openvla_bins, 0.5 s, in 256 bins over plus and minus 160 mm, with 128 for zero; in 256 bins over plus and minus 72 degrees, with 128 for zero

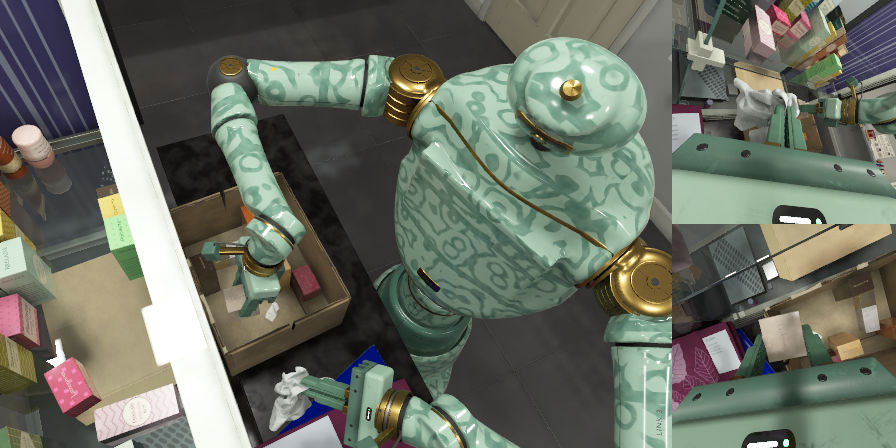R -172 136 894, -38 60 70, -32 -80 51, 48. L -38 247 735, -88 -13 45, 11 -99 -8, 3. Base. Camera 1171, 11 -49 -86

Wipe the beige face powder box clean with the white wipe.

162 138 75 120 65 68 90 128 127 128 128 128 128 12 128 128 128
